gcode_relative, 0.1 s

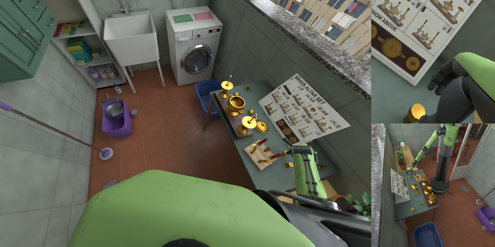R 442 -591 136, 7 -10 -99, 51 -85 12, 43, tips 15 18 124, 24 76 126, 6 76 125, -10 40 66. Base. Camera 114 12 886, 47 9 -88, 18 -98 0

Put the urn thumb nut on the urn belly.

G91 G1 X0.0 Y-0.2 Z-4.6 A0.1 B0.0 C0.5 S43.3
